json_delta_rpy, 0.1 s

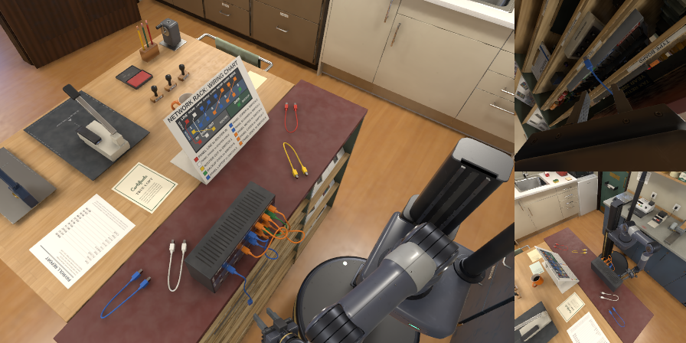R 368 -304 762, -26 -84 -47, 84 -44 32, 42. Base. Camera 619 -158 2005, -47 -33 -82, -58 82 0

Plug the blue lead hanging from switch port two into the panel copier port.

{"arm": {"position": {"x": -3.0, "y": -5.8, "z": -8.4}, "rotation": {"roll": 2.8, "pitch": 0.8, "yaw": 1.0}, "grip": 0.33}}
